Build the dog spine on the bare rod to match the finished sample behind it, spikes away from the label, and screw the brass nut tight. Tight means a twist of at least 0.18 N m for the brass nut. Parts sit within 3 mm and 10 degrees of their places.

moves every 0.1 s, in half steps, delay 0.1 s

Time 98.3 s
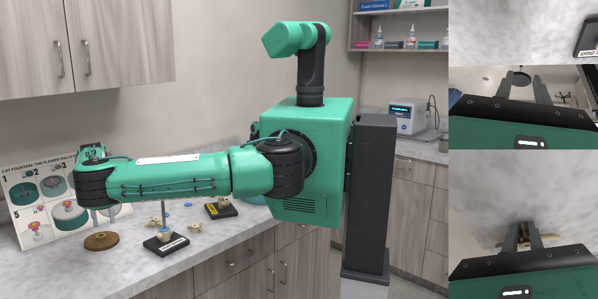C515 R534665752477595520434500425020e588573666 L409630513520589459590500543038e432572448

hold
hold
R501496496502500501480
hold
R502496497500500500500
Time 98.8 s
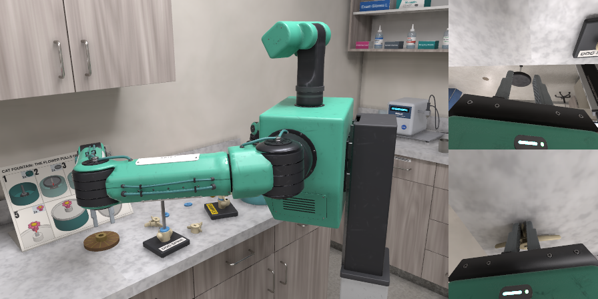C515 R534665752476595521434500425005e588573666 L409630513520589459590500543038e432572448

hold
hold
hold
R501488496
R501476496
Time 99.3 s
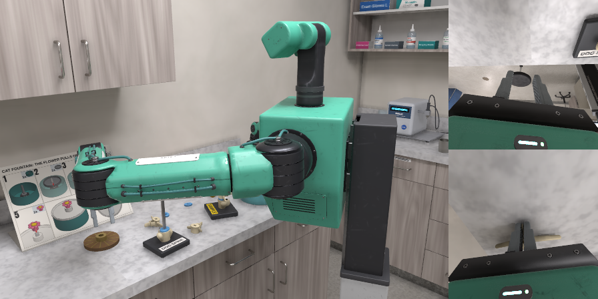C515 R534664752477595520434500425004e588573666 L409630513520589459590500543038e432572448

R501462496
R502454494
R502466494
hold
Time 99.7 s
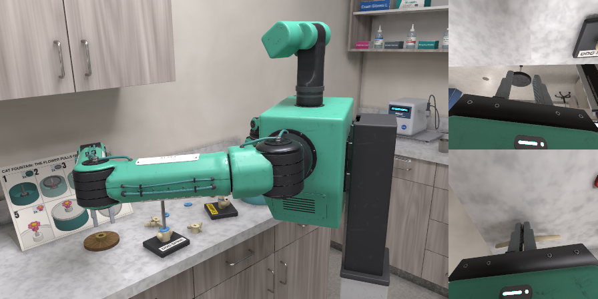C515 R534657752477595520434500425004e592570666 L409630513520589459590500543038e432572448

R500496497
hold
R499494494e490496503
R496480482500492500500
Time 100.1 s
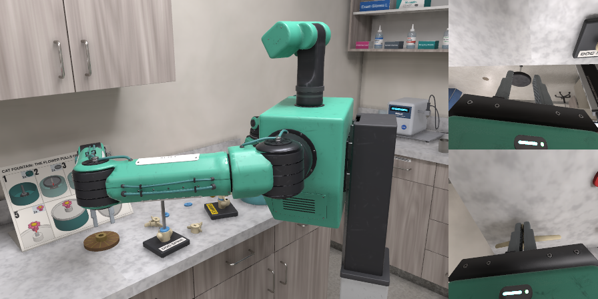C515 R534657752477595520434500425004e592570666 L409630513520589459590500543038e432572448

R489462469500482500500
R483442450500472500500
R476430432500464500500
R469430421500462500500
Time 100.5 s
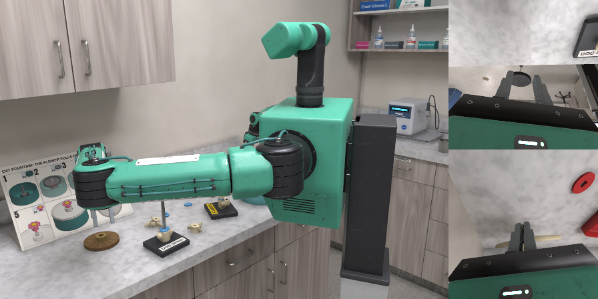C515 R530647743473595516449500414004e602567664 L409630513520589459590500543038e432572448

R463440417500460500500
R455452411500460500500
R449460409499460502500
R445466411499460502500
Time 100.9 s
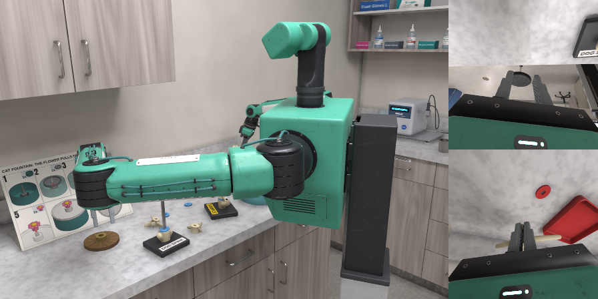C515 R521637725470595508476501403004e609567662 L409630513520589459590500543038e432572448

R445470413498460499500
R444474412498460499500
R442476414500460500500
R442478414499460502500e470486507
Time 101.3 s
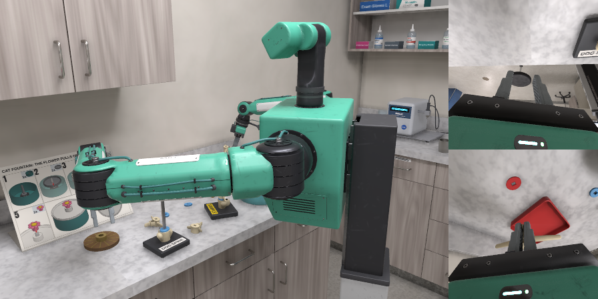C515 R509631708469595499505501400004e607566663 L409630513520589459590500543038e432572448

R441480413499460502500
R442482411500460500500
R444484408500460500500e458486509 Le499502504
R446482409500462500500
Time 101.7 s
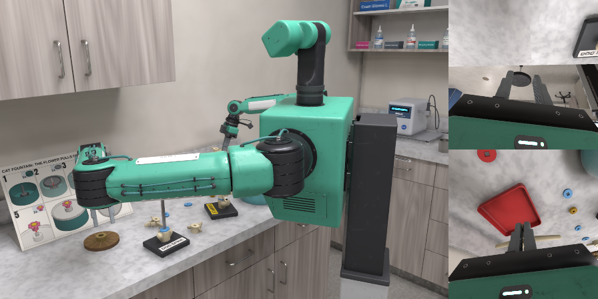C515 R498629692471595491530501405004e603564664 L409630513520589459590500543038e432571448

R445480413499462502500
R445484413500460500500
R444486412500460500500e437480507
R445486411500460500500
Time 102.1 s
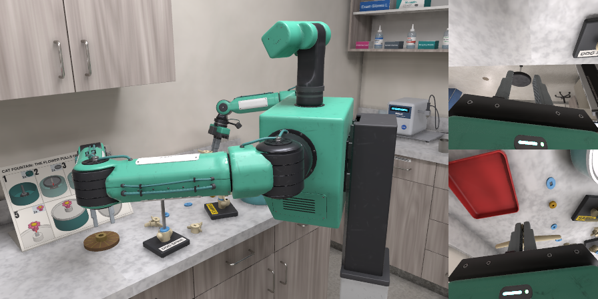C515 R485625671475595482559500419004e590560666 L409630513520589459590500543038e432571448

R446486412499460502500
R449488409500460500500e427482500
R450486407500462500500
R449486409500462500500
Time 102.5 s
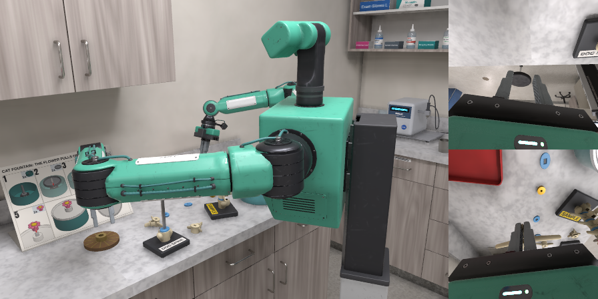C515 R474623653481595476579500439004e577557666 L409630513520589459590500543038e432572448

R449488409500460500500e416484492
R449490409500460500500
R452486408499462502500
R457484407499462502500e419488481
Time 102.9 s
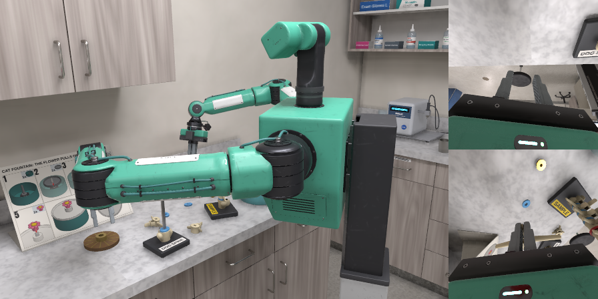C515 R463621634489595471593500464004e560554664 L409630513520589459590500543038e432571448

R464480405500460500500
R475476401500460500500
R484474398500460500500e435486476
R499470399500460500500
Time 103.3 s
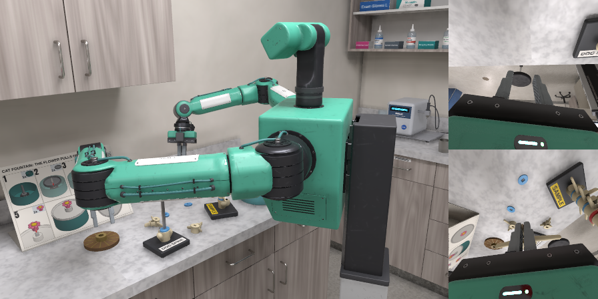C515 R457617614498595470600500493004e546551660 L409630513520589459590500543038e432572448

R506466399500462500500
R508468400499462502500e447482475
R505472401498460499500
R498472400498460499500
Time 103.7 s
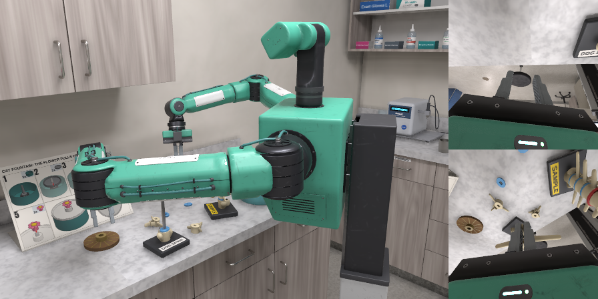C515 R458611594506595470598500522004e535547654 L409630513519589459590500543038e432571448

R491476403500460500500e427488454
R482476404500460500500
R481476403500462500500
R479476402499462502500e421492435
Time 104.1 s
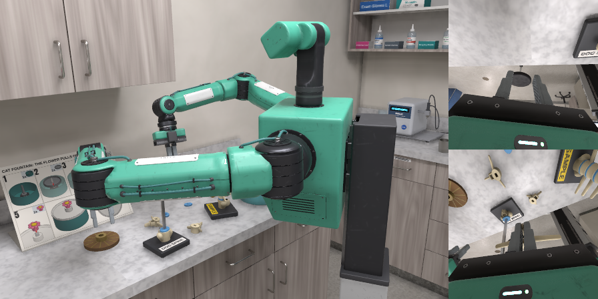C515 R454606574515595473587500549004e520544644 L409630512520589459590500543038e432571448

R477474405499462502500
R476476416500466500500
R473484429500472500500e440498434
R467492447500484500500
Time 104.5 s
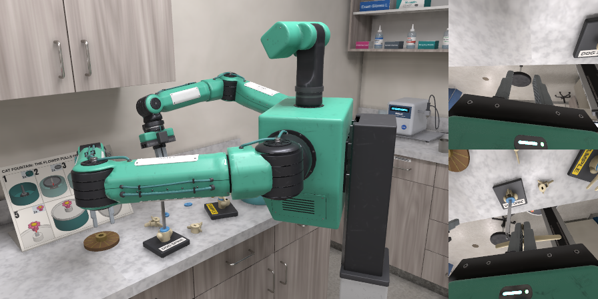C515 R449602556521595478573500569004e506543630 L409630512520589459590500543038e432571448

R463498459499494502500
R471502473
R482502481
R493500492
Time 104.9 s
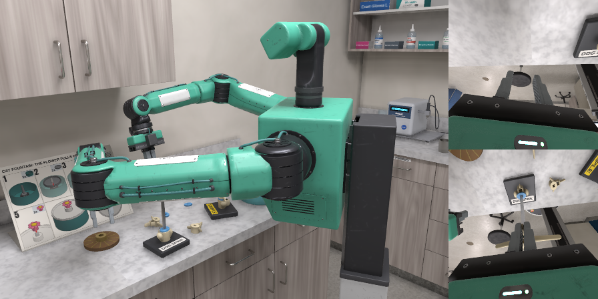C515 R442602550522595478571500571004e500544623 L409630512520589459590500543038e432571448

hold
hold
hold
hold
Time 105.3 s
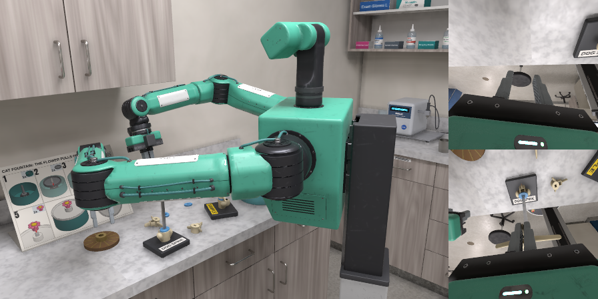C515 R442602549521595478571500571004e500544623 L409630512520589459590500543038e432571448

hold
R503500502
hold
hold
R504498501
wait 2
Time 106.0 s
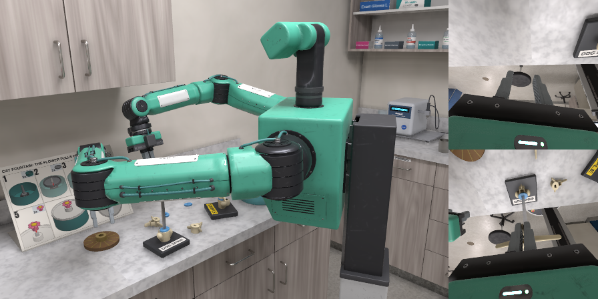C515 R442603550521595478571500571004e500544623 L409630512520589459590500543038e432572448

R503500500
R504502501
R504504501
R504502501e498500496
hold
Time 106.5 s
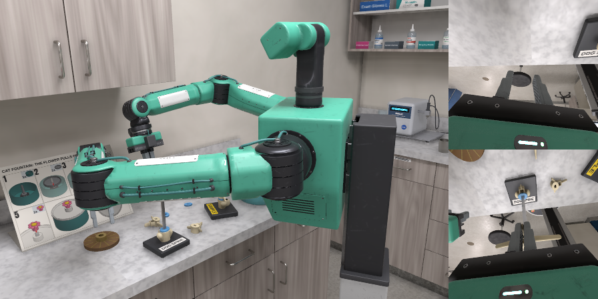C515 R442604550522595478571500571004e500544623 L409630512520589459590500543038e432572448

R504498498
hold
hold
hold
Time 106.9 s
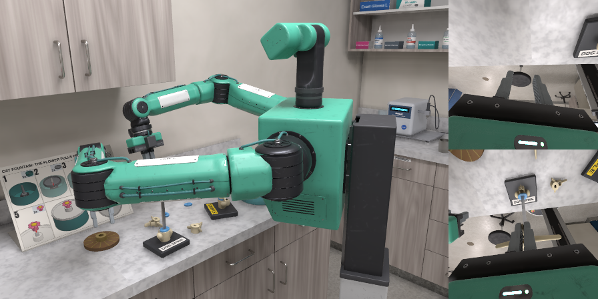C515 R442604550521595478571500571004e500544623 L409630512520589459590500543038e432572448

R504500498
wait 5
R503500502
hold
R503502500
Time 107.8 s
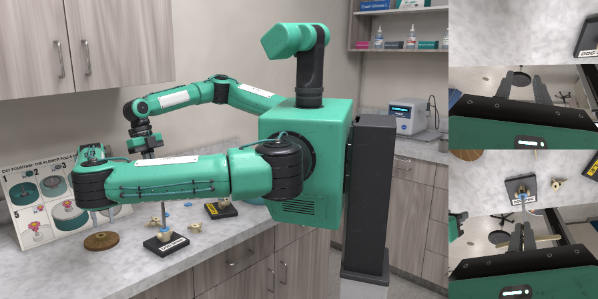C515 R442604550521595478571500571004e500544623 L409630512520589459590500543038e432572448

R503502500
R503502500
R503502500
R503504500
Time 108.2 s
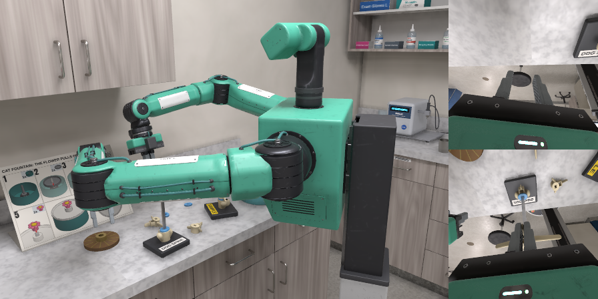C515 R442605550522595478571500571004e500544623 L409630512520589459590500543038e432572448

R503506500
R503506500
R504506501
R504504501
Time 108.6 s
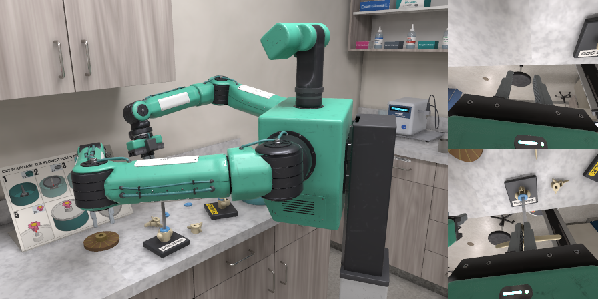C515 R442606549522595478571500571004e500545623 L409630512520589459590500543038e432572448

R503504500
R503502500
R503502500
hold
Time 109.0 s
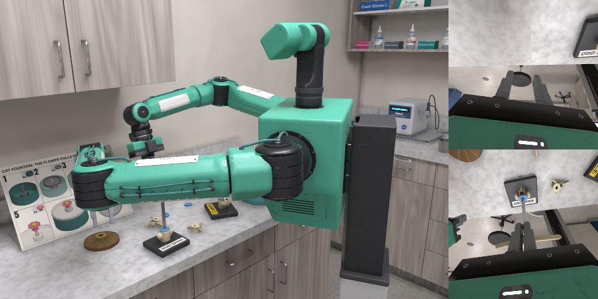C515 R442607549521595478571500571004e500546623 L409630512520589459590500543038e432572448

R503500500
R503500500
R503502500
hold
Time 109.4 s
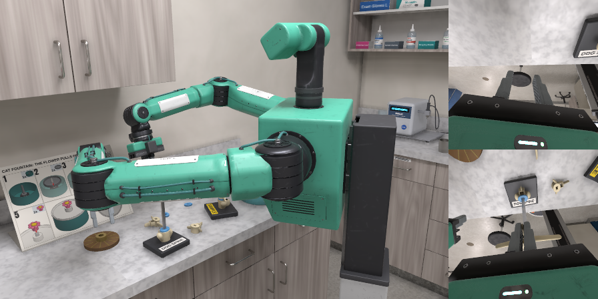C515 R442608549521595478571500571004e499546623 L409630512520589459590500543038e432572448

R504500501
R504500501
R503502500
R503502500
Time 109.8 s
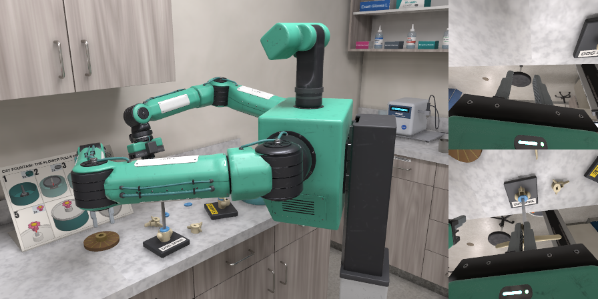C515 R442608550521595478571500571004e499547623 L409630512520589459590500543038e432572448

R503504500
R503504500
R503504500
R503504500
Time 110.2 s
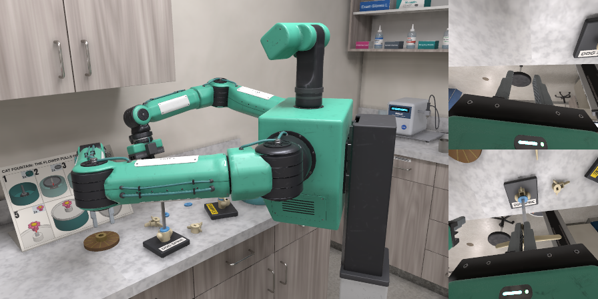C515 R442610550522595478571500571004e499547623 L409630512520589459590500543038e432572448

R503504500
R504504501
hold
hold
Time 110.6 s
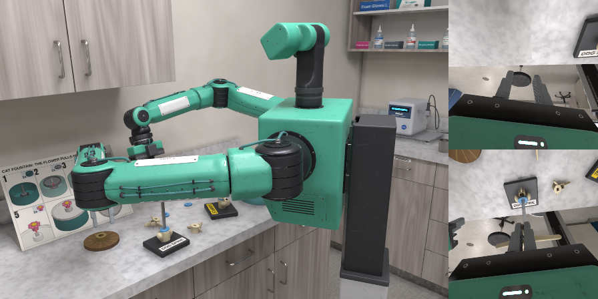C515 R442611550521595478571500571004e499548624 L409630512520589459590500543038e432572448

R503498500
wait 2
R503500500
R503504500
R503510500
R503510500
R503510500
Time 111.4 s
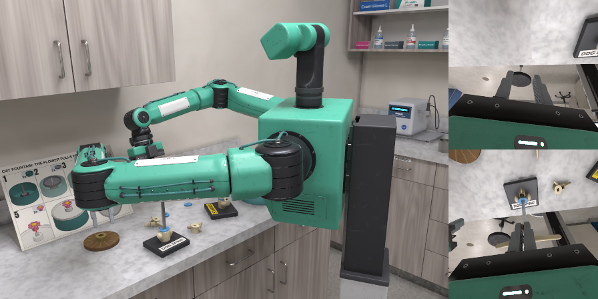C515 R442612550522595478571500571004e499549623 L409630512520589459590500543038e432572448

R503510500
R503510500
R504510501
R504510501
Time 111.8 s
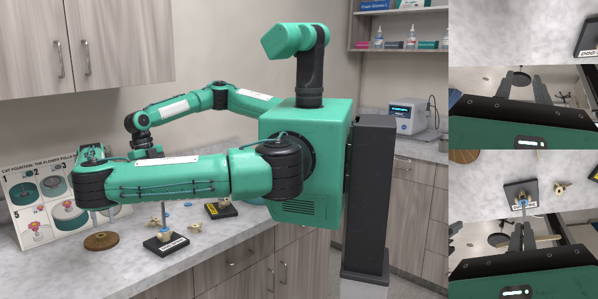C515 R442615550521595478571500571004e499550624 L409630512520589459590500543038e432572448

R503510500
R503510500
R503510500
R503510500
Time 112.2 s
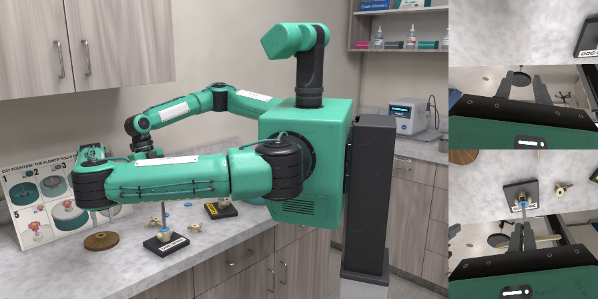C515 R442617550522595478571500571004e499552624 L409630512520589459590500543038e432572448

R503510500
R503510500
R503510500
R503510500
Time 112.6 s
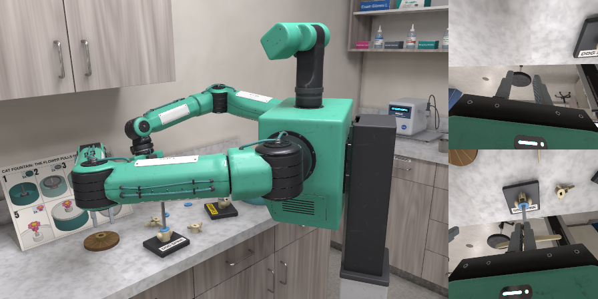C515 R442620550522595478571500571004e498554624 L409630512520589459590500543038e432572448

R503510500
R503510500
R503508500
R503510500
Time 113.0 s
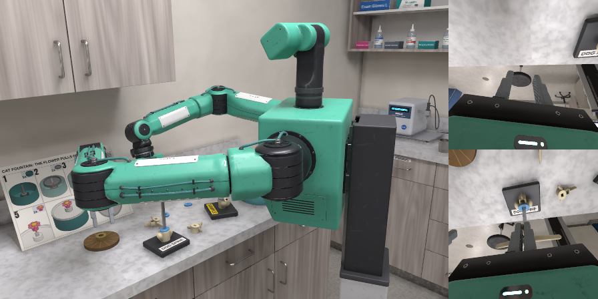C515 R442622550522595478571500571004e498555624 L409630512520589459590500543038e432572448

R504510501
R504510501
R503510500
R503510500
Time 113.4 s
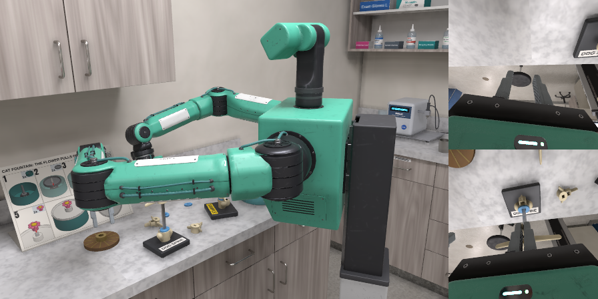C515 R442625550521595478571500571004e498557624 L409630512520589459590500543038e432572448

R503510500
R503510500
R503510500
R503510500
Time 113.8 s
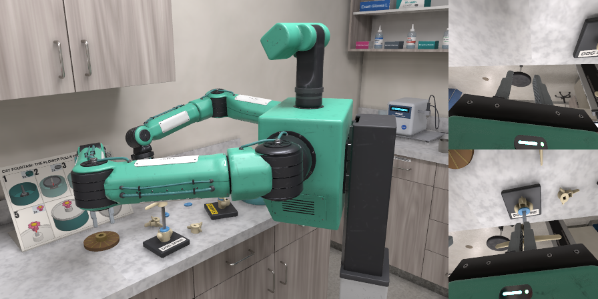C515 R442627550522595478571500571004e498558624 L409630512520589459590500543038e432572448

R503510500
R503510500
R503510500
R504510501
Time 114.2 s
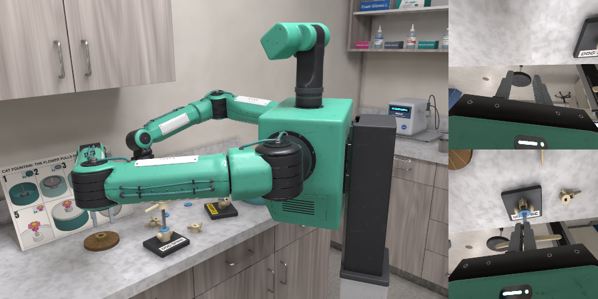C515 R442630549522595478571500571004e497560624 L409630512520589459590500543038e432572448

R504510501
R503510500
R503510500
R503510500
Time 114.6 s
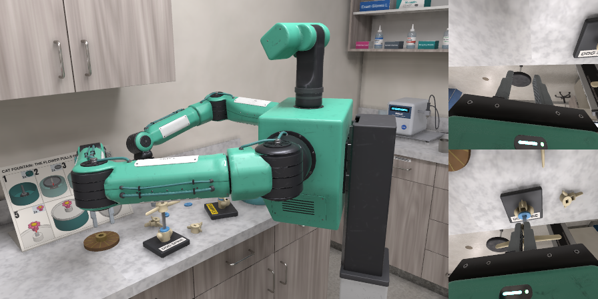C515 R442632550522595478571500571004e497561624 L409630512520589459590500543038e432572448

R503510500
R503510500
R503510500
R503510500
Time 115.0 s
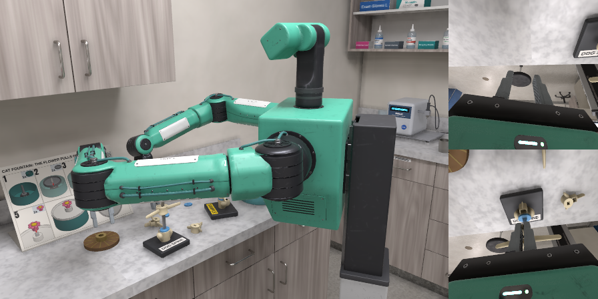C515 R442635550522595478571500571004e497563623 L409630512520589459590500543038e432572448

R503510500
R503510500
R503510500
R503508500
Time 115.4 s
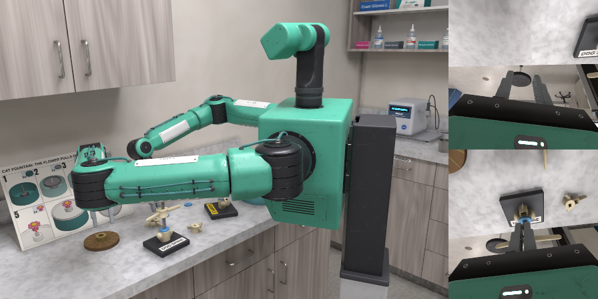C515 R442638550521595478571500571004e497564623 L409630512520589459590500543038e432572448

R503508500
R503510500
R503512500
R503510500
